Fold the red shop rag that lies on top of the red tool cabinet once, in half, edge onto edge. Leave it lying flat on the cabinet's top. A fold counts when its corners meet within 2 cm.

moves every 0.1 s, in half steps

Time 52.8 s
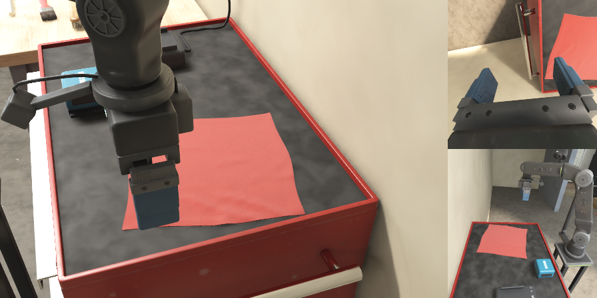C538 R479584345500600500469500595094

R500500500500500500460
R494516517500502500460
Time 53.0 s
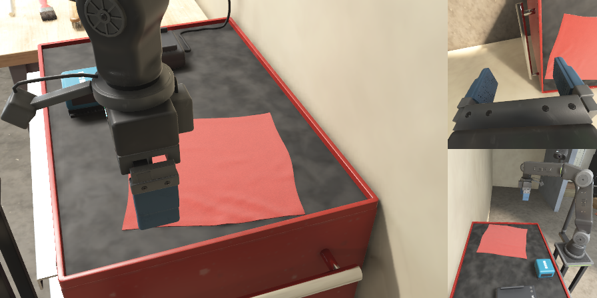C538 R479584345500600500469500595094

R486542540500506500460
R478560559500510500500
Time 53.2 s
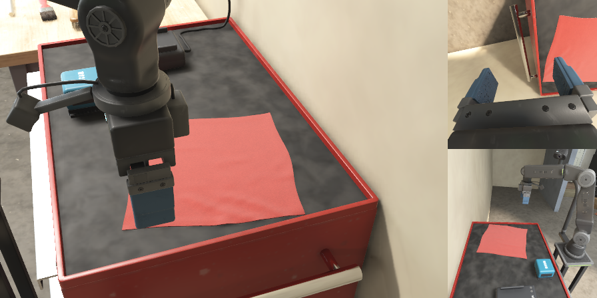C538 R477590351500600500471500596089

R473566568500512500500
R472566573500512500460
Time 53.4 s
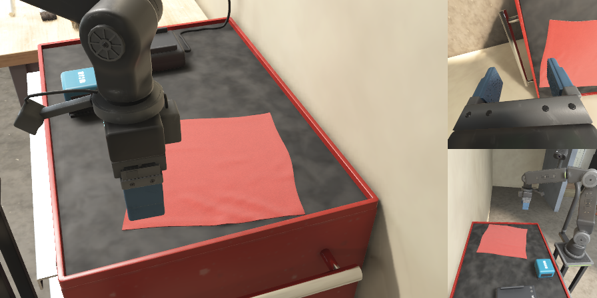C538 R474597358500600499476501597071

R472568573500510500460
R475572570501510501466
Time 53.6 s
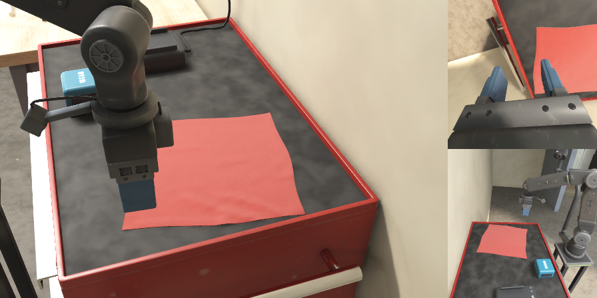C538 R471605366500600499479501598053

R476576566501512501500
R480578554501512499500
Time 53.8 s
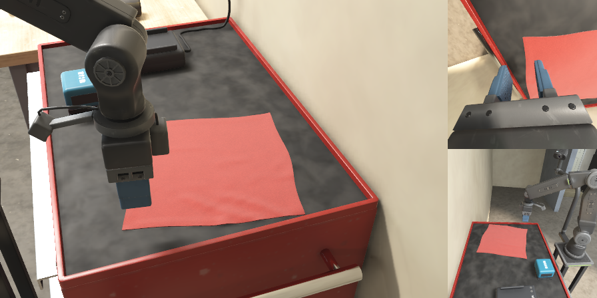C538 R469613373500600500484500599035

R484574539501510499500
R489554524500506500500
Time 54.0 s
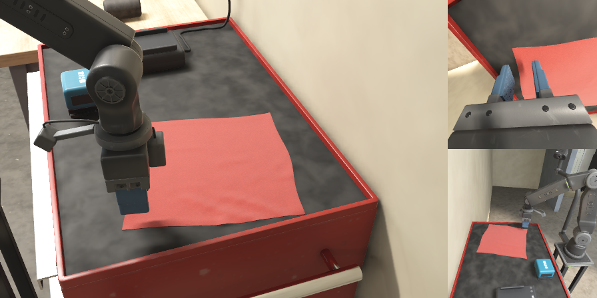C538 R467621376500600500487500599033

R495524510
hold
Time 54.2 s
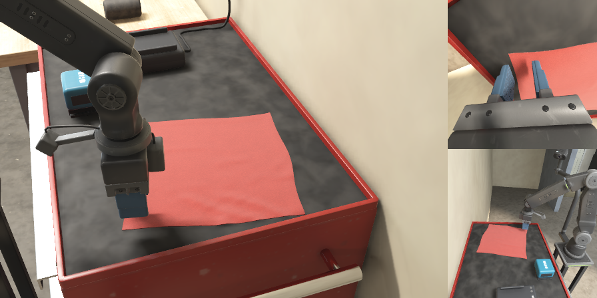C538 R467622377500600499488501599033

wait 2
R500502500
R500514500
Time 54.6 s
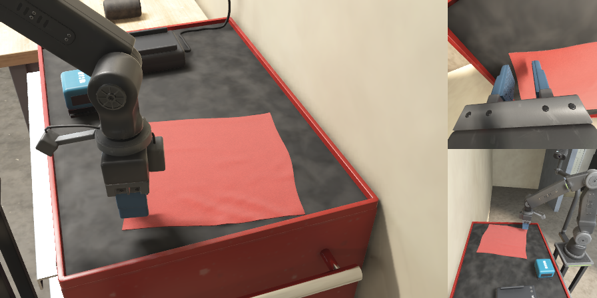C538 R467622377500600500488500599033

R500526500500496500500
R500528500
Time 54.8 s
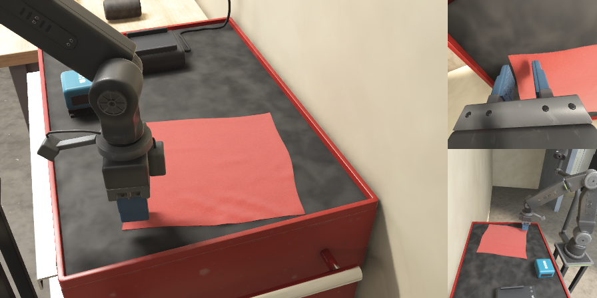C538 R467625377500600500487500599033

R499524499
R497522500
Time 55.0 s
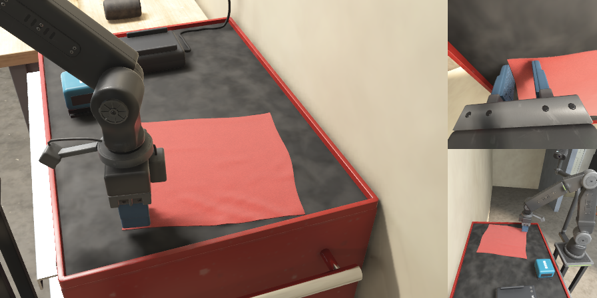C538 R467628377500600500486500599033

R500520500
R500512500
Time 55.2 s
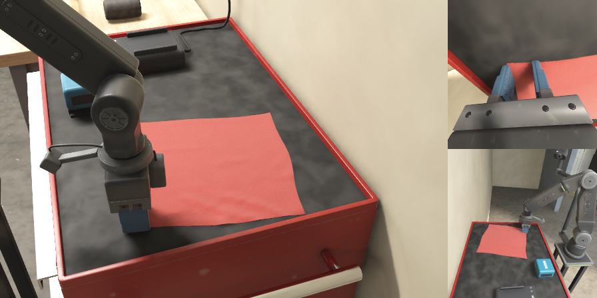C538 R467630377500600500486500599033

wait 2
R500506503500500500493
R500506503500500500490
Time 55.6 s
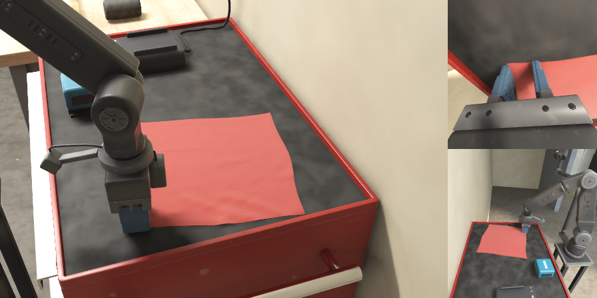C538 R467630377500600500486500599032

R498506504
R498506504500500500490
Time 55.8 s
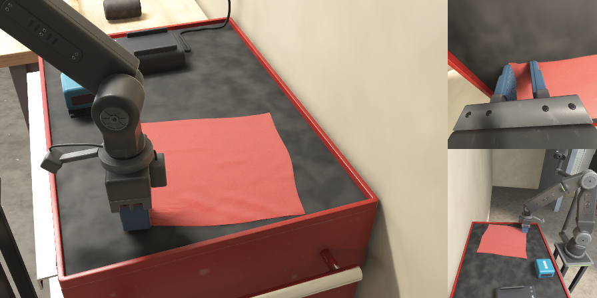C538 R467630377500600500486500599023

R498506504500500500490
R498506504500500500490
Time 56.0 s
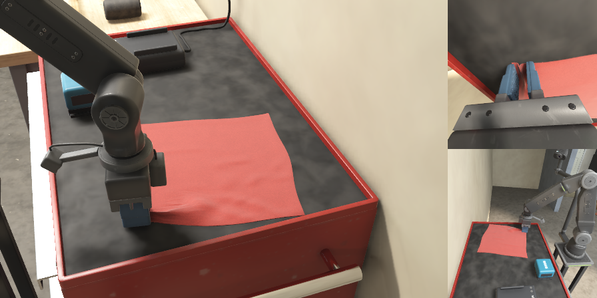C538 R467630378500600500486500599013

R498506504500500500495
R500506506500500500494
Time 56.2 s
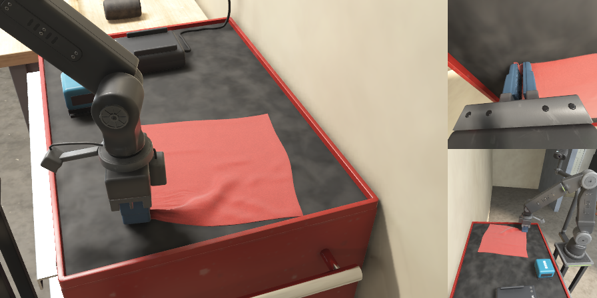C538 R467630378500600500486500599007

R500504506
R497504506
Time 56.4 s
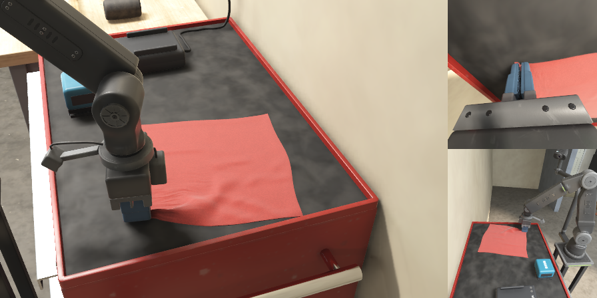C538 R467630379501600500486500599003

R497504506
hold
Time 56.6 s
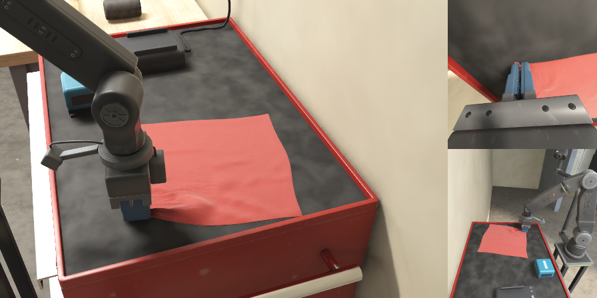C538 R467630379501600500486500599003

hold
R499504501
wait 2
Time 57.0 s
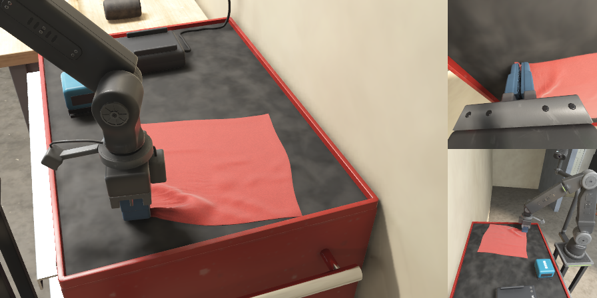C538 R467630379501600500486500599003

R497484517
R493460534
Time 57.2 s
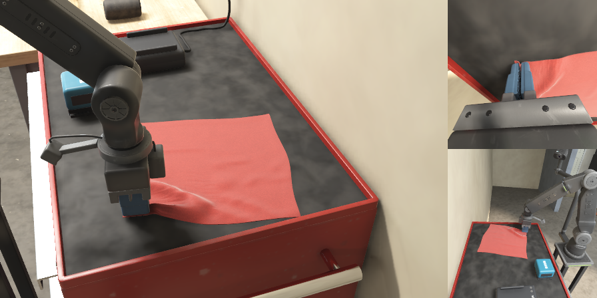C538 R466627382500600500486500599003

R491438549
R488428558500502500500
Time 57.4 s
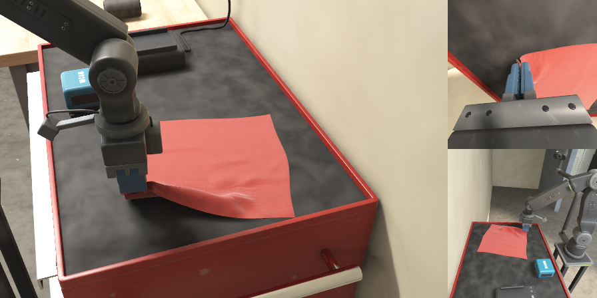C538 R465620387501600500486500599003

R486424562
R488426563
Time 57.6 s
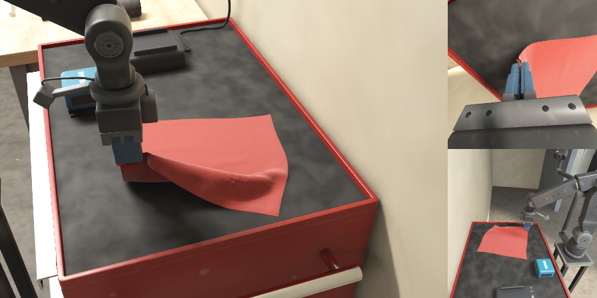C538 R464612394501600500487501599003

R488436563
R488450563501502501500
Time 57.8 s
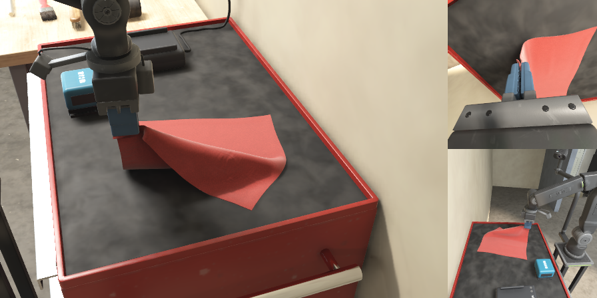C538 R462605401501600500487501599003

R487478569
R486504573
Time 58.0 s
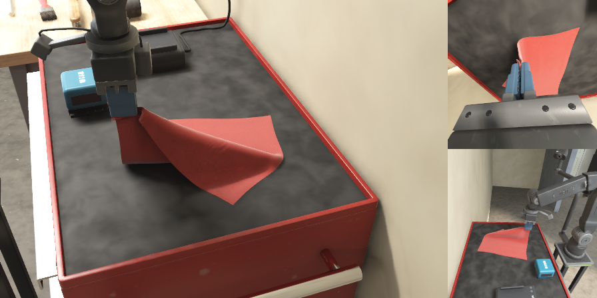C538 R461604408500600500488500599003

R486532573
R486548567
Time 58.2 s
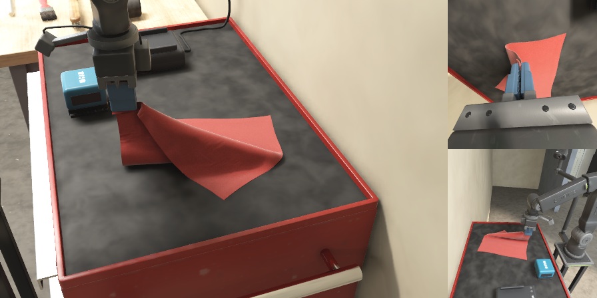C538 R459608416500600500488500599003

R488558558
R490556542
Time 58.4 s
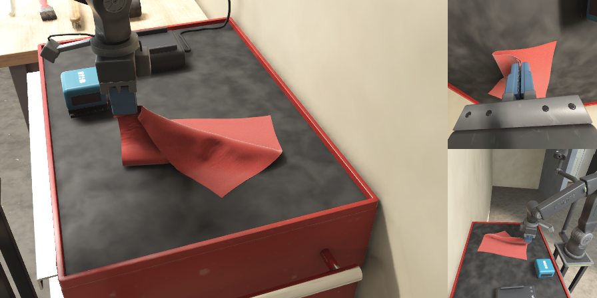C538 R458614422500600500488500599003

R496536523
hold
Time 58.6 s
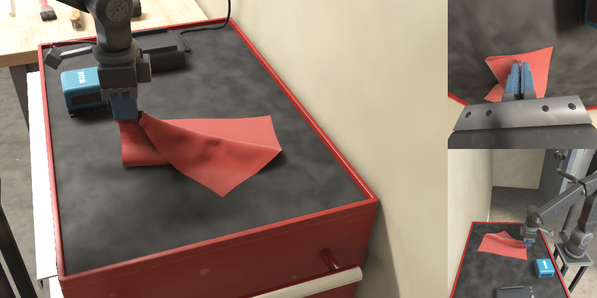C538 R458617424500600500488500599003

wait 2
R500500500
hold
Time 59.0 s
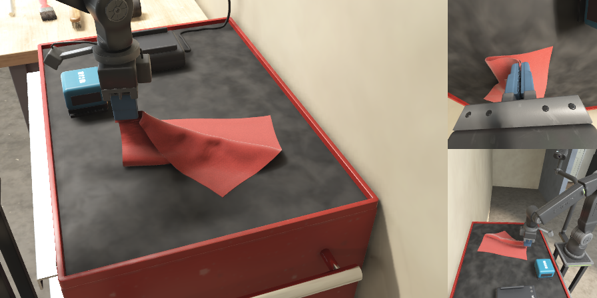C538 R458617424500600500488500599003

R498502504500502500500
R496510528500506500500
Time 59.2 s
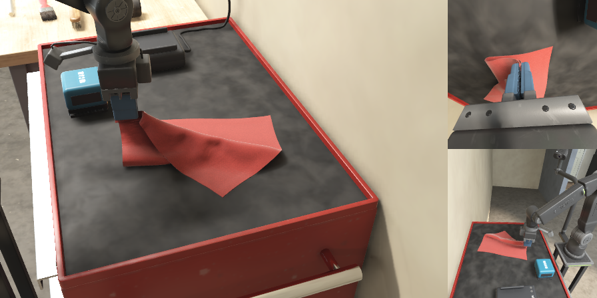C538 R458617424500600500488500599003

R494522549500510500500
R497540544500508500500
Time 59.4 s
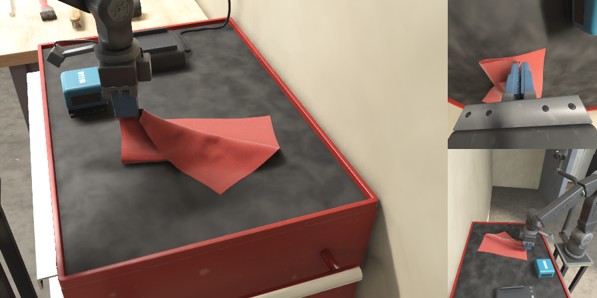C538 R457619429500600500492500600003

R499552525500504500525
R498542510
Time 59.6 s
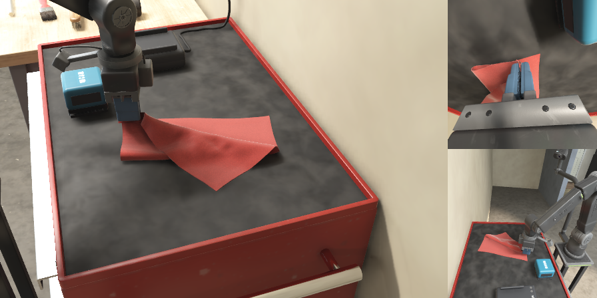C538 R457625432500600500493500600003

R500522503
hold
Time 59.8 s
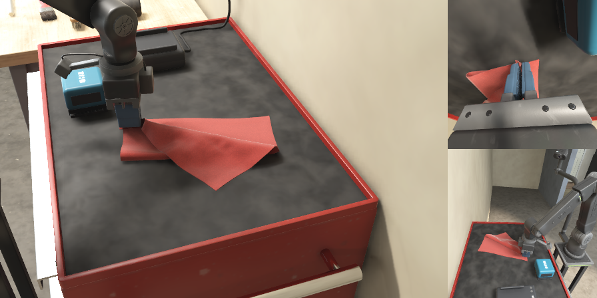C538 R457628433500600500493500600009

hold
hold
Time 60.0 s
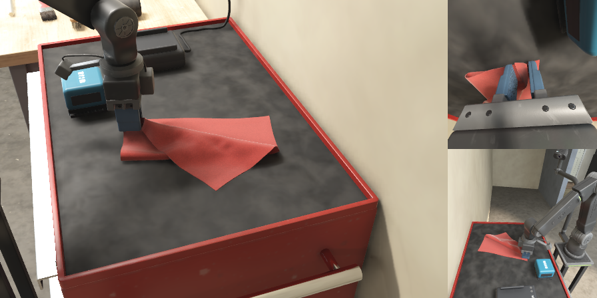C538 R457628433500600500493500600027

hold
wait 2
R497504503
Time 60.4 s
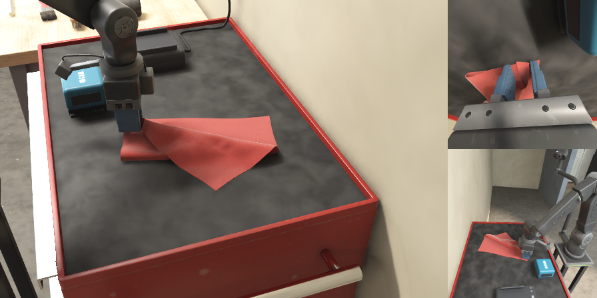C538 R457628432500600500493500600028

R493506507
R494506511
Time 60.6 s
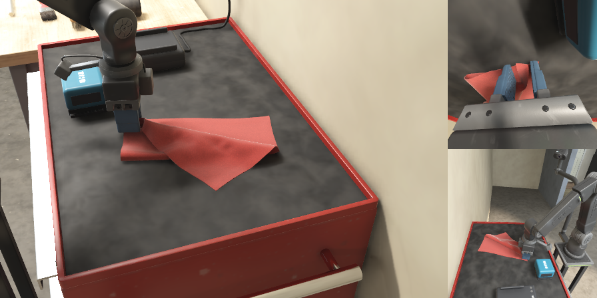C538 R456629433500600500493500600028

R498502515
R499496520
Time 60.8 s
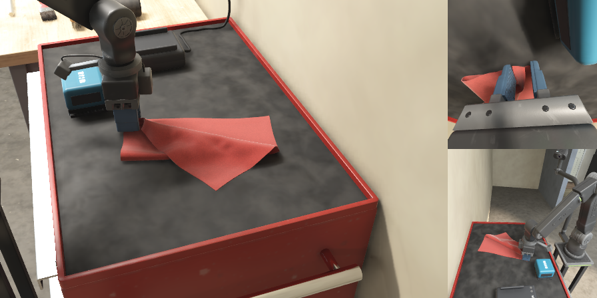C538 R456629435500600500493500600028

R499494520
R499494520
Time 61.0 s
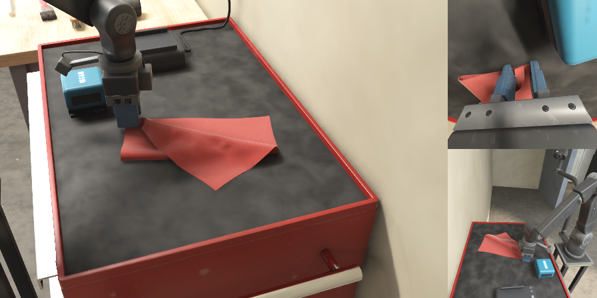C538 R456628437500600500493500600028

R499496523
R499498523
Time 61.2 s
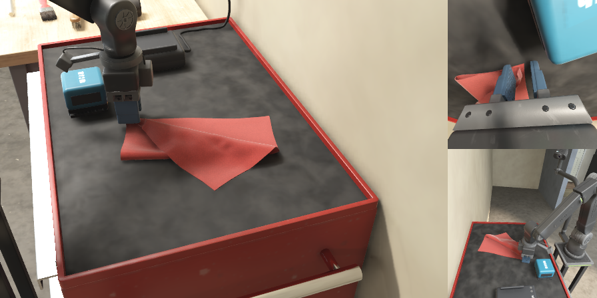C538 R456628439500600500493500600028

R499500520
R500502511
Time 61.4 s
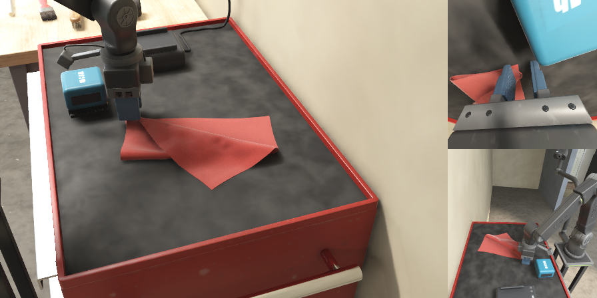C538 R456628441500600500493500600028

hold
R500500500
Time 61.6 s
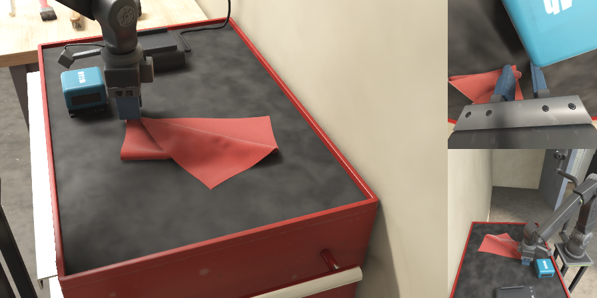C538 R456628442500600500493500600028

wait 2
R494502500
R492504500
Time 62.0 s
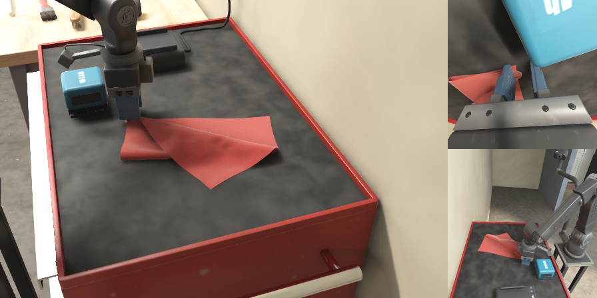C538 R455628442500600500493500600028

R492508500
R496510498
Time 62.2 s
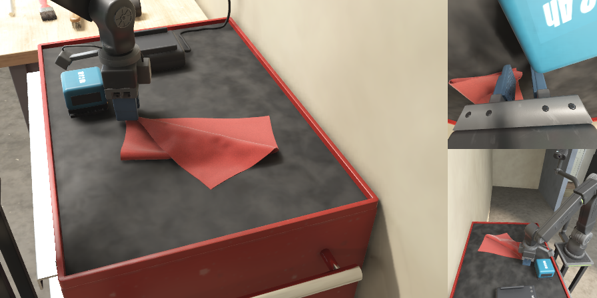C538 R454629442500600500493500600028

R499508499
hold
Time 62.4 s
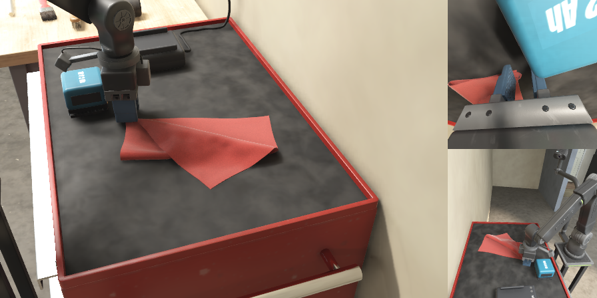C538 R454629442500600500493500600028

hold
R503472494
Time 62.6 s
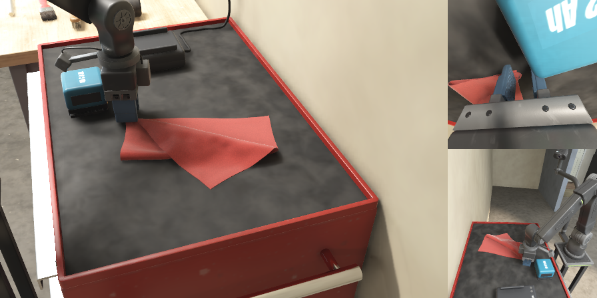C538 R454629442500600500493500600028

R510442488500500500503
R532438464
